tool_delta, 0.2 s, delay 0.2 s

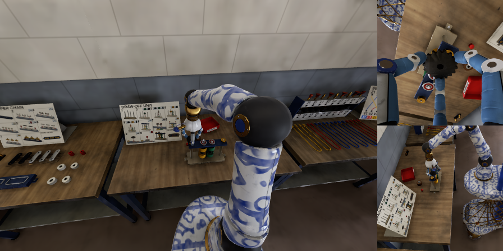R 18 525 459, -1 100 0, -3 0 100, 49, tips 0 -33 146, 29 16 146, -27 16 146. Base. Camera 1622, 0 68 73, 100 0 0

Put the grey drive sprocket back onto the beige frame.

R430525502500500466485t500515495i480489492m519488491 B500500500
